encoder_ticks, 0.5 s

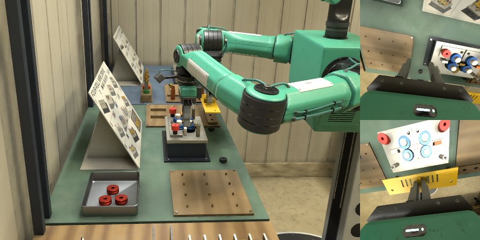R joints 92 22 -80 112 -84 99 -92, 467 -14 177, -1 0 -100, 5 -100 0, 9. L joints 92 39 -83 106 -87 97 -110, 557 156 161, 1 0 -100, 5 -100 0, 48. Torso joints 607. Base. Camera 613 1374 633, -3 -93 -36, -100 2 3
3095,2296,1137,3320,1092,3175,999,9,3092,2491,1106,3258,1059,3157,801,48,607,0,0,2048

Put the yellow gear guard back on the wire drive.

3075,2286,1117,3222,1048,3162,906,0,3092,2492,1106,3259,1059,3157,802,48,607,0,0,2048
